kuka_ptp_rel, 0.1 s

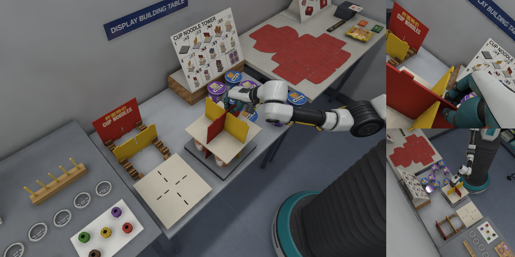R joints 36 -4 67 -34 -65 46, 648 -275 267, 17 -8 -98, 75 -64 18, 0, tips 15 39 124, 24 53 125, 7 53 125, -10 43 56, -22 42 51. Torso joints 430. Base. Camera 762 355 975, 3 -60 -80, -100 -5 0

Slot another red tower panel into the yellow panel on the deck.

SET_thumb({thumb_x -0.2, thumb_y -10.3, thumb_z 4.3})
SET_index({index_x 1.5, index_y 4.2, index_z 2.0})
SET_middle({middle_x 0.9, middle_y 3.7, middle_z 2.2})
